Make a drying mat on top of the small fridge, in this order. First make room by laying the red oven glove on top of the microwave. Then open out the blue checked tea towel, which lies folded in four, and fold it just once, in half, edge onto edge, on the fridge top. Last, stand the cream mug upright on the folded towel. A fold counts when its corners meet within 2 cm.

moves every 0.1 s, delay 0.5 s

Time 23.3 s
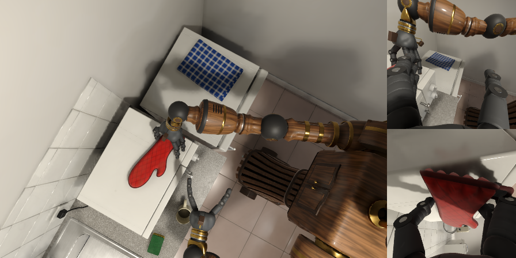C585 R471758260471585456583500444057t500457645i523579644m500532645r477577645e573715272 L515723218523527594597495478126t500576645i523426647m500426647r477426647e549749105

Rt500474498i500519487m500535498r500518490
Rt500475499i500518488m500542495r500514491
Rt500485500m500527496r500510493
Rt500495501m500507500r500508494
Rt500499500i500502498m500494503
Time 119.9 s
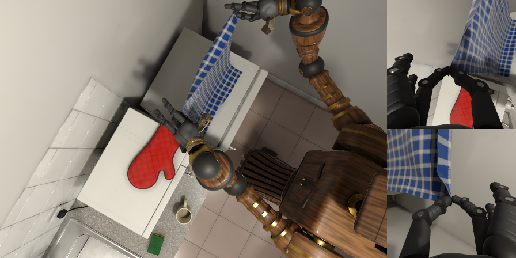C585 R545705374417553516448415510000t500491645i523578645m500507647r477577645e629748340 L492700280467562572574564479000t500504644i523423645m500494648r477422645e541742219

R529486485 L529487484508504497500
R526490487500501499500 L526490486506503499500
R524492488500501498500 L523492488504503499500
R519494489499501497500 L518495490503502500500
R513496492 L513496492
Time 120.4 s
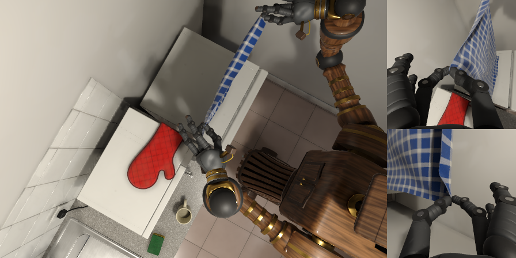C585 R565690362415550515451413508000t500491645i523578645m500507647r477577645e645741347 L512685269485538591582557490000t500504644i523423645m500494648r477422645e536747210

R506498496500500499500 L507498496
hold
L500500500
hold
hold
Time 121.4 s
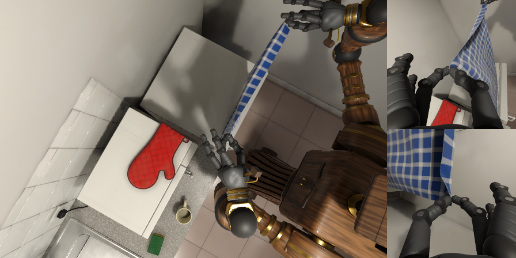C585 R580684354416552516448415509000t500491645i523578645m500507647r477577645e656734349 L528680260491528596583556491000t500504644i523423645m500494648r477422645e535749208

hold
hold
hold
hold
hold
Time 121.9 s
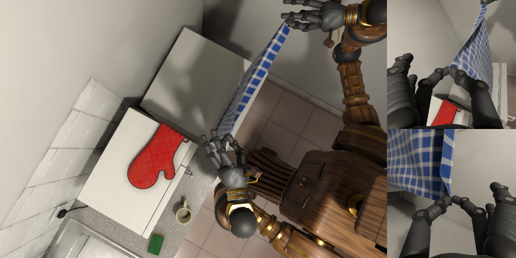C585 R580684354416552516448415509000t500491645i523578645m500507647r477577645e656734349 L528679260491528596583556491000t500504644i523423645m500494648r477422645e535749208

hold
hold
hold
hold
hold
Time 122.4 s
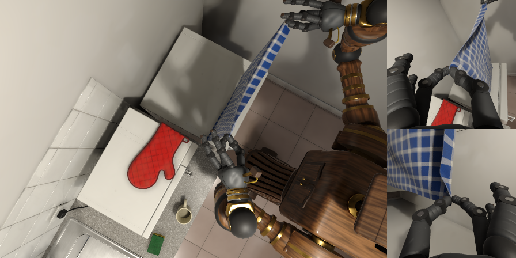C585 R580684354416552516448415509000t500491645i523578645m500507647r477577645e656734349 L528679260491528596583556492000t500504644i523423645m500494648r477422645e535749208

hold
hold
hold
hold
hold
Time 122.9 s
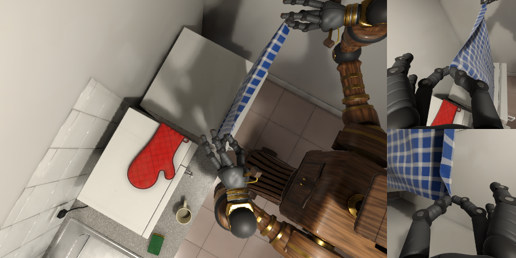C585 R580684354416552516448415509000t500491645i523578645m500507647r477577645e656734349 L528679260491528596583556492000t500504644i523423645m500494648r477422645e535749208

hold
hold
hold
hold
hold
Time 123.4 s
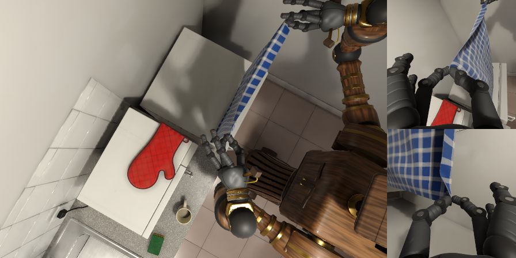C585 R580684354416552516448415509000t500491645i523578645m500507647r477577645e656734349 L528679260491528596583556492000t500504644i523423645m500494648r477422645e535749208

hold
hold
hold
hold
hold
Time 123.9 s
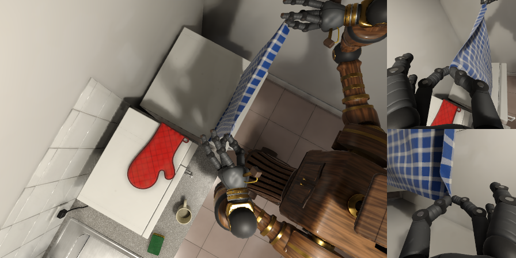C585 R580684354416552516448415509000t500491645i523578645m500507647r477577645e656734349 L528679260491528596583556492000t500504644i523423645m500494648r477422645e535749208

hold
hold
hold
hold
hold
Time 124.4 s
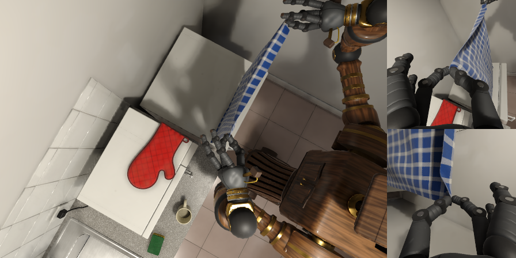C585 R580684354416552516448415509000t500491645i523578645m500507647r477577645e656734349 L528679260491528596583556492000t500504644i523423645m500494648r477422645e535749208

hold
hold
hold
hold
hold
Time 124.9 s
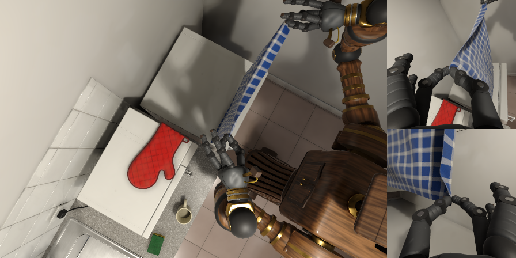C585 R580684354416552516448415509000t500491645i523578645m500507647r477577645e656734349 L528679260491528596583556492000t500504644i523423645m500494648r477422645e535749208

hold
hold
hold
hold
hold
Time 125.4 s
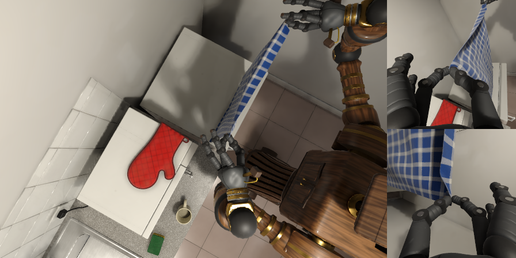C585 R580684354416552516448415509000t500491645i523578645m500507647r477577645e656734349 L528679260491528596583556492000t500504644i523423645m500494648r477422645e535749208

hold
hold
hold
hold
hold
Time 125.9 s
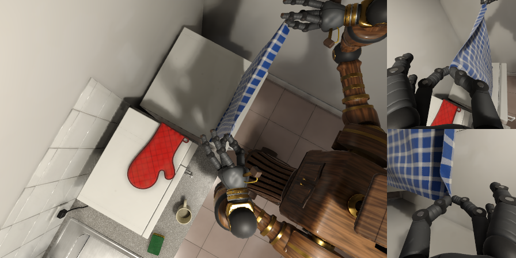C585 R580684354416552516448415509000t500491645i523578645m500507647r477577645e656734349 L528679260491528596583556492000t500504644i523423645m500494648r477422645e535749208

R490504506500500501500 L490504506498499500500
R478509512500499503500 L477509513496498500500
R466516519500498505500 L466516519496498500500
R459521523500498505500 L459521523495498500500
R456523525500499502500 L456524524490496503500
R455524524500500499500 L456524525485493507500
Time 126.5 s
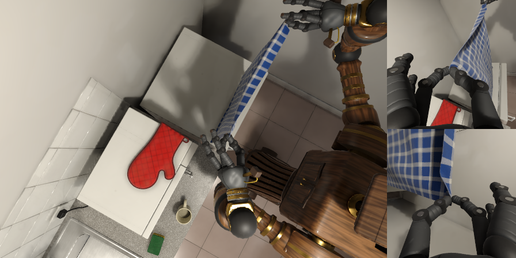C585 R580684354416552516448415509000t500491645i523578645m500507647r477577645e656734349 L528679260491528596583556492000t500504644i523423645m500494648r477422645e535749208

R458523522500501497500 L459521524481491510500
R461521521500502496500 L463519523479491510500
R464520521500503496500 L466519522480492507500
R465522521500503496500 L466521522482494505500
R464525521500502496500 L464524522483495503500
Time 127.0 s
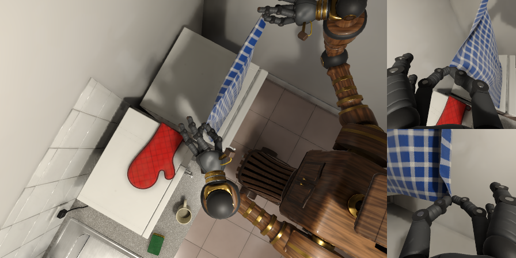C585 R562693365413547514453412508000t500491645i523578645m500507647r477577645e646743346 L509689271486539591582556489000t500504644i523423645m500494648r477422645e536750209

R463529521499502496500 L463528522483495503500
R464532521499504497500 L464531523486495504500
R465534521500504498500 L466534523489495506500
R467537521500504498500 L469537521491496507500
R469539519500505498500 L471539519494497507500
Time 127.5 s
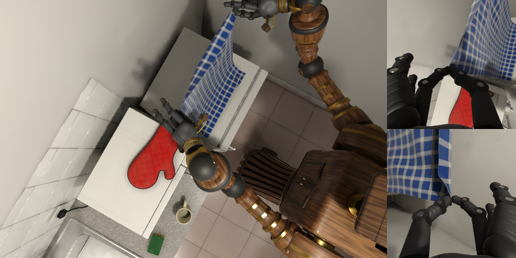C585 R540706377417554515447416510000t500491645i523578645m500507647r477577645e624747339 L487702284468565569576561477000t500504644i523423645m500494648r477422645e540739218

R473541517500505499500 L474541516496497506500
R476543514501504499500 L478544514497498505500
R481546512500504499500 L482544513
R486546510500504499500 L486544511500499501500
R490543507500504500500 L490541508
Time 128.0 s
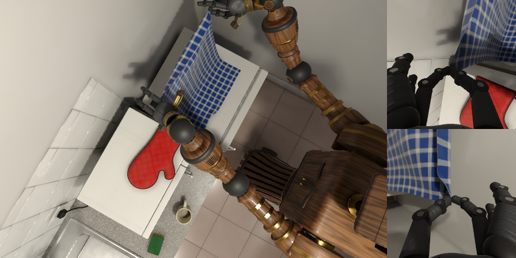C585 R519726389422559518442420515000t500491645i523578645m500507647r477577645e612746332 L468721296458577547573560468000t500504644i523423645m500494648r477422645e541729221

R493539505 L494537505
R497530503500501500500 L496529502
R499520501 L498520501
R500510500 L500510500
hold
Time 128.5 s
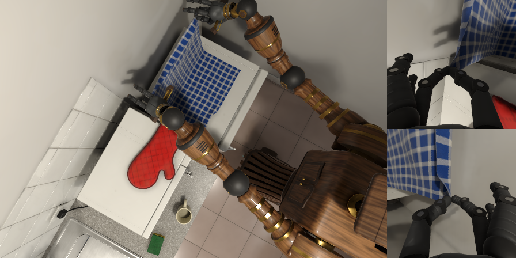C585 R507751397425562524441421519000t500491645i523578645m500507647r477577645e607748327 L456746303452577542570563467000t500504644i523423645m500494648r477422645e541728221

hold
hold
R500499500 L500499500
hold
hold
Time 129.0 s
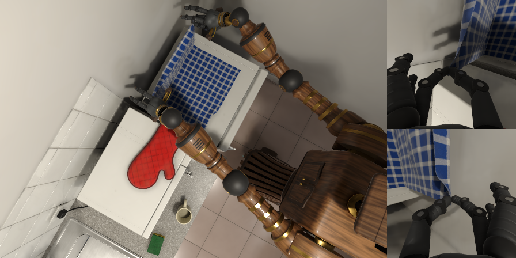C585 R505766399425562525442421521000t500491645i523578645m500507647r477577645e607753325 L454761305452577542571563467000t500504644i523423645m500494648r477422645e541732221

hold
hold
hold
hold
hold
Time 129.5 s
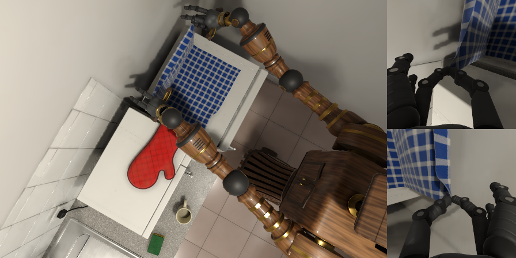C585 R504766399425562525442421521000t500491645i523578645m500507647r477577645e607752325 L454760305451576542570563467000t500504644i523423645m500494648r477422645e541732221

hold
hold
hold
hold
hold
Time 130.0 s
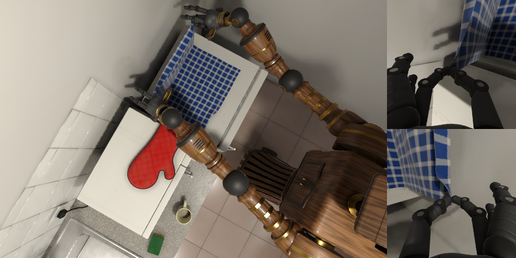C585 R504766399425562525442421521000t500491645i523578645m500507647r477577645e607752325 L454760305451577542570563467000t500504644i523423645m500494648r477422645e541732221

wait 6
R504485497500499500500 L504485497
R509470494501498501500 L508470494
R515457491501497501500 L513458490
R520450488500496501500 L518452487
R524448486500496502500 L522450486501501499500
R526451484500496501500 L525452484502501497500
R528454482500496501500 L528454482504502495500
R531455481500496502500 L530456481506503493500
R533458480500496502500 L531458480507504493500
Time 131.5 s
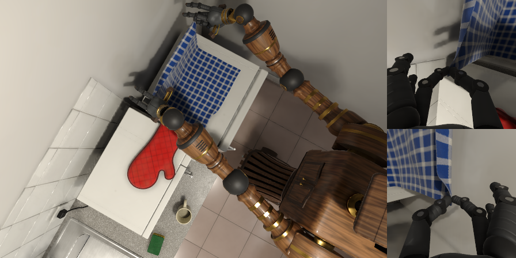C585 R508755396424561524442421518000t500491645i523578645m500507647r477577645e608752327 L456749303451576542570563467000t500504644i523423645m500494648r477422645e542734221

R535458480500497502500 L533458479508504494500
R536460479500497503500 L535460478511505496500
R537461478500497503500 L536462477515505498500
R538463478500498503500 L536465476517505499500
R538464477500498504500 L537466476519506499500
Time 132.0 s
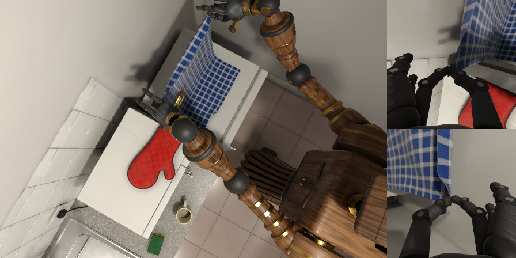C585 R524726386421558518444419513000t500491645i523578645m500507647r477577645e617751334 L472721293459576550574560469000t500504644i523423645m500494648r477422645e542735221

R537466478501499504500 L537468477519506497500
R535468480501501504500 L536469478518506493500
R533470481500502503500 L536470478517507490500
R532472482500502503500 L536474478516508489500
R530479482500503502500 L537481478514508491500
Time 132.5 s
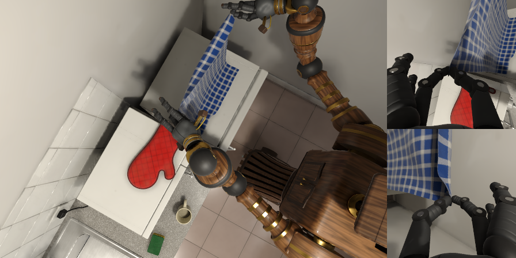C585 R542706375417554516447416510000t500491645i523578645m500507647r477577645e627748339 L490702282467564569574563477000t500504644i523423645m500494648r477422645e541740219

R528487484499504500500 L539487478512507494500
R525492486499504499500 L540492479509506497500
R521495488499503498500 L540496480507505498500
R517497489499503498500 L539498481507505499500
R514498489500504498500 L537499481506504500500
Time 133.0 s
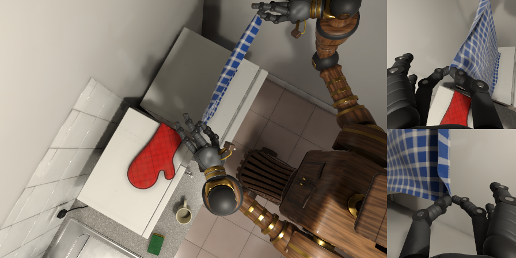C585 R563688363414547519454412510000t500491645i523578645m500507647r477577645e643740346 L512684268484539591581558490000t500504644i523423645m500494648r477422645e535746210

R511499490500504499500 L534500482506503500500
R509499491500503500500 L531500484507503500500
R508500492500503500500 L531501485507502501500
R507501492500503500500 L530501486506502501500
R505501494500502500500 L524501489505502501500
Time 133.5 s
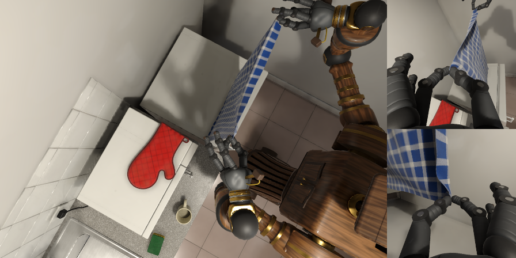C585 R575685356417550525453413515000t500491645i523578645m500507647r477577645e649737348 L534681257494524597582556491000t500504644i523423645m500494648r477422645e535752207

R503500495500502500500 L516502492504501501500
L508501496
hold
hold
R500500500
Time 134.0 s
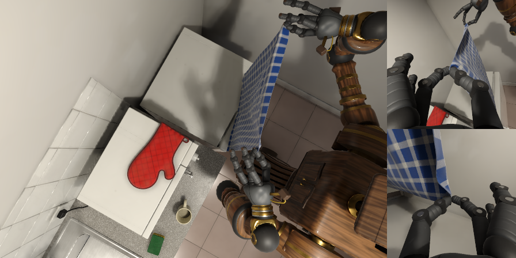C585 R579685351419550530453413517000t500491645i523578645m500507647r477577645e652736349 L550681249497513599581558495000t500504644i523423645m500494648r477422645e538756208

L501499499501500500500
hold
L500500499
hold
hold
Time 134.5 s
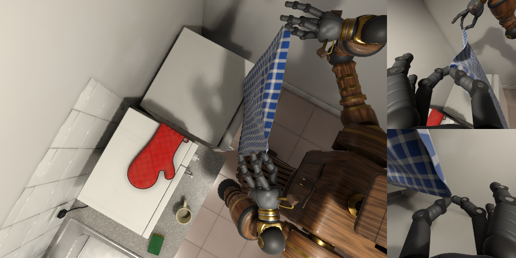C585 R580685350419550531454413518000t500492645i523578645m500507647r477577645e651736349 L554681247497509600581559497000t500504644i523423645m500494648r477422645e539757209

hold
hold
hold
hold
hold
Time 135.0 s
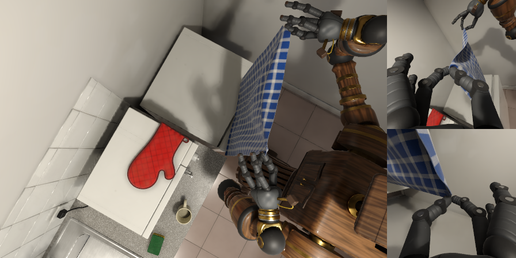C585 R580685350419550531454413518000t500492645i523578645m500507647r477577645e651736349 L554681246497509600581559497000t500504644i523423645m500494648r477422645e539758209

hold
hold
hold
hold
hold
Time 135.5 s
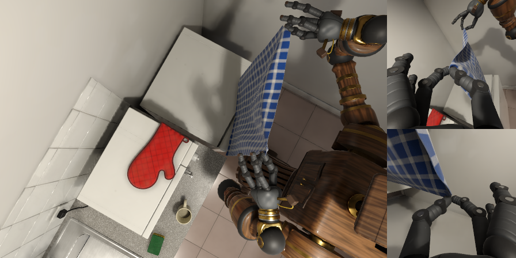C585 R580685350419550531454413518000t500492645i523578645m500507647r477577645e651736349 L554681246497509600581559497000t500504644i523423645m500494648r477422645e539758209

hold
hold
hold
hold
hold
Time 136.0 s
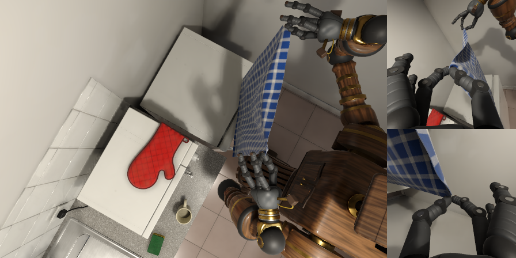C585 R580685350419550531454413518000t500492645i523578645m500507647r477577645e651736349 L554681246497509600581559497000t500504644i523423645m500494648r477422645e539758209

hold
hold
hold
hold
hold
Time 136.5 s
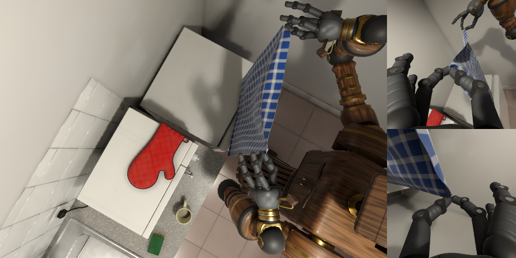C585 R580685350419550531454413518000t500492645i523578645m500507647r477577645e651736349 L554681246497509600581559497000t500504644i523423645m500494648r477422645e539758209

hold
hold
hold
hold
hold
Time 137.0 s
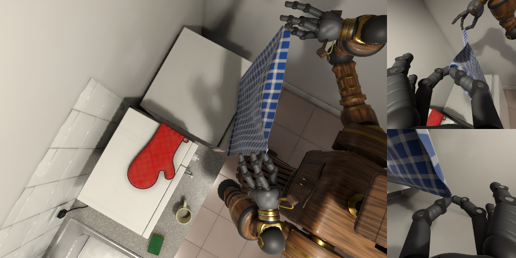C585 R580685350419550531454413518000t500492645i523578645m500507647r477577645e651736349 L554681246497509600581559497000t500504644i523423645m500494648r477422645e539758209

hold
hold
hold
hold
hold
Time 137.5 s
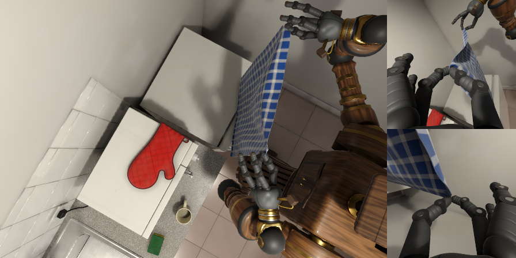C585 R580685350419550531454413518000t500492645i523578645m500507647r477577645e651736349 L554681246497509600581559497000t500504644i523423645m500494648r477422645e539758209

hold
hold
hold
hold
R499499500 L500500500
R492495504500499499500 L498504502499500500500
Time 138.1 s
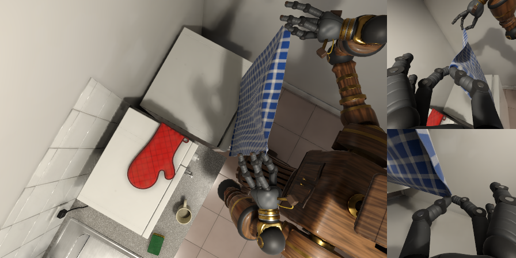C585 R580685350419550531454413518000t500492645i523578645m500507647r477577645e651736349 L554681246497509600581559497000t500504644i523423645m500494648r477422645e539758209

R482494508499498498500 L494509504498500499500
R471504511499498498500 L485518508497499499500
R464517514500497498500 L478525512495499499500
R463524518500496499500 L472527517493499499500
R467525520500495500500 L467525521492498499500
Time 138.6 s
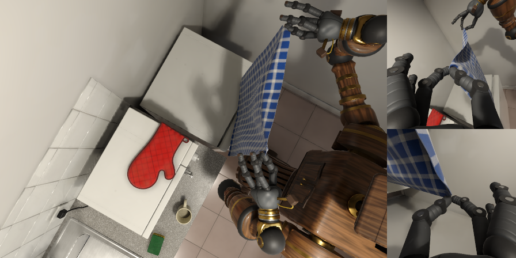C585 R579685351419550531453413518000t500492645i523578645m500507647r477577645e651736348 L554682247497509600581559497000t500504644i523423645m500494648r477422645e539758209

R473524520500495500500 L462520522492497499500
R478522519500495501500 L459515522492496500500
R481518517500496501500 L456509522492496500500
R485514516501497501500 L454504523492495501500
R487510515501497501500 L453501524489493504500
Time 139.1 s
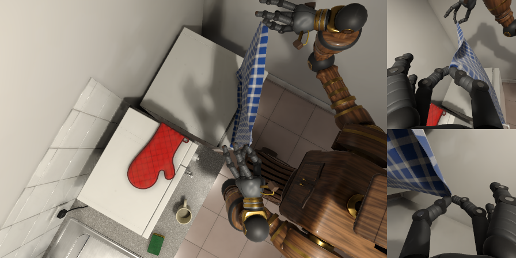C585 R562691358419553525449415516000t500492645i523578645m500507647r477577645e634741344 L543694253496518598582557493000t500504644i523423645m500494648r477422645e544767208

R488507514500497501500 L454498525485492508500
R487505513500497501500 L455496526482491511500
R485505512500498500500 L455498525480491511500
R481508511500500499500 L455503525480492508500
R476512512500501498500 L455509524481493505500
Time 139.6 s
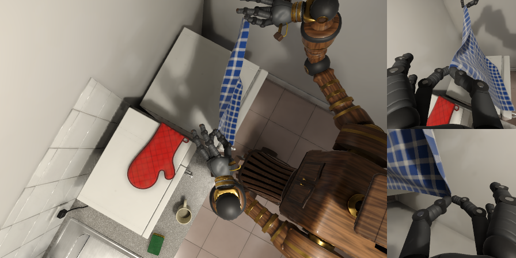C585 R550702369417553518449415511000t500492645i523578645m500507647r477577645e633748342 L518701267489534593582556489000t500504644i523423645m500494648r477422645e543766208

R470518515500502497500 L456516523481493503500
R466523518500503497500 L459522522482494502500
R466530520500503497500 L462528523486494503500
R467535521500503497500 L465533523489494505500
R467538521499504498500 L468537522492496507500
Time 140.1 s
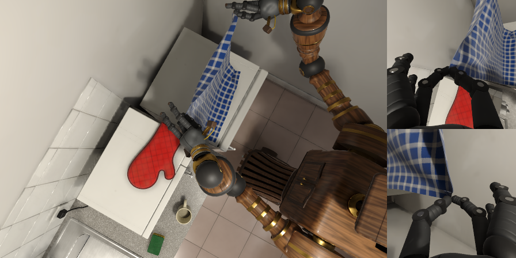C585 R541707376417553515448415510000t500492645i523578645m500507647r477577645e628748340 L493703281470561573575563478000t500504643i523423645m500494648r477422645e541746217

R468540520500505498500 L470538521494497507500
R471543518500505498500 L472542518495496506500
R475544515500504499500 L475543516497497505500
R479545513500504499500 L480543514499499504500
R483546511500505499500 L484542512500499502500
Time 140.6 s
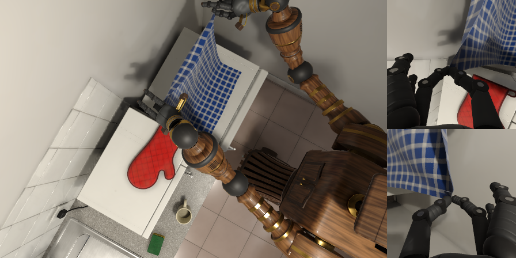C585 R521725388421559518443419514000t500492645i523578645m500507647r477577645e613747332 L469721295458577548573560468000t500504643i523423645m500494648r477422645e541731221

R488544508500504499500 L488540509
R492540506 L492536506
R496530504 L496529503
R498521501 L498520502
R500511500 L499510500
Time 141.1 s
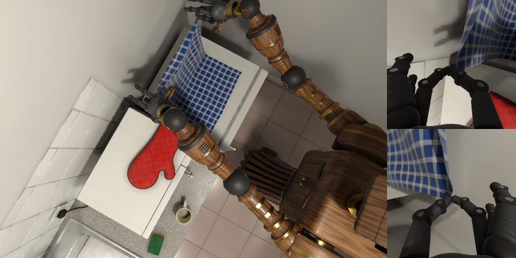C585 R507750397425561524442421519000t500492645i523578645m500507647r477577645e607749327 L456746303452577542571562466000t500504643i523423645m500494648r477422645e542730221

L500501499
hold
hold
hold
hold
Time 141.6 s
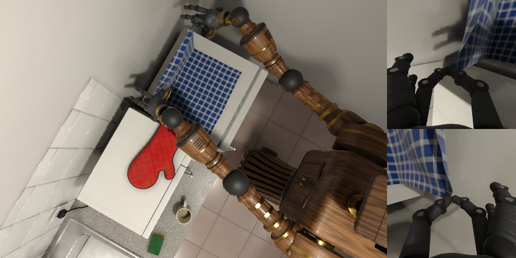C585 R504766399426562525441421520000t500492645i523578645m500507647r477577645e607752326 L454760305451577542571563467000t500504643i523423645m500494648r477422645e541731221

hold
R500498500
hold
hold
hold
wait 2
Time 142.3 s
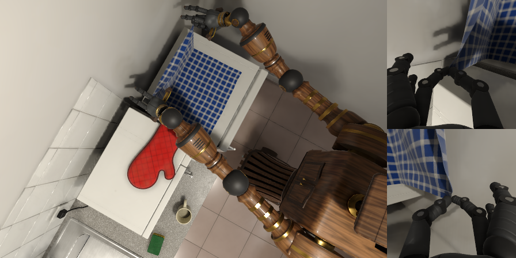C585 R505766399426562525442421520000t500492645i523578645m500507647r477577645e607752325 L454760305451577542570563467000t500504643i523423645m500494648r477422645e541732221

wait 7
R503509500499499498500 L504507503497500502500
R506520500498498495500 L509516506494499503500
R511529500498496492500 L515524508494498502500
R515534498497494490500 L519527510495497501500
R521535494497492488500 L524529509497496495500
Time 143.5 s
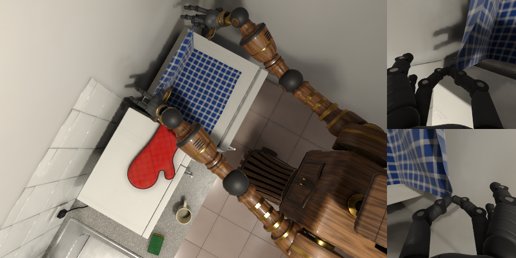C585 R504766399425562525442421520000t500492645i523578645m500507647r477577645e607752325 L454760305451577542570563467000t500504643i523423645m500494648r477422645e541732221

R526533491497490486500 L528528507500495489500
R530531488498490486500 L528525504502494486500
R532527486498490487500 L526520502503494484500
R534527485499489487500 L523515500503497484500
R534526485499489487500 L520512499503499485500
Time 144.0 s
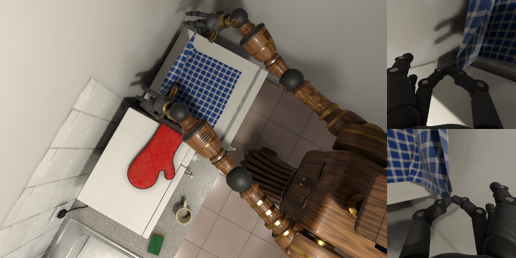C585 R509778398432571518432429519000t500492645i523578645m500507647r477577645e607752326 L459770308448578534570562464000t500504643i523423645m500494648r477422645e546735225

R533526483499490487500 L519511498503500486500
R533524483500490488500 L517509497502502488500
R532524484500490489500 L516508497500506491500
R531524484500491489500 L516506497499508493500
R530525484501492489500 L516506497498509495500
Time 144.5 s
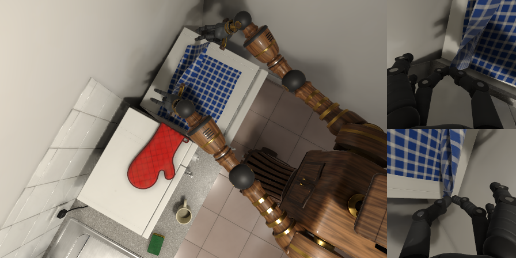C585 R526795391450586504414449506000t500492645i523578645m500507647r477577645e613759327 L474783311467589533586543472000t500503643i523423645m500494648r477422645e548738226

R529525485502492490500 L514505497498509496500
R526524486501493492500 L512504497498507496500
R523523487501495493500 L510503497499504495500
R520522489501496494500 L509502498499502495500
R518522490501497494500 L508502497498502496500
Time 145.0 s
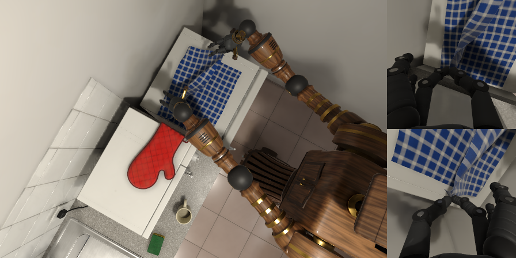C585 R546811381472596496405472487000t500492645i523578645m500507647r477577645e623774324 L485789309489593535591524465000t500503643i523423645m500494648r477422645e548742224

R518522490501497495500 L508501497498501497500
R517522490501497495500 L508502498499501497500
R513518493 L506502498499501497500
R509512495500499498500 L504500498
R505506497 L502499499500500499500
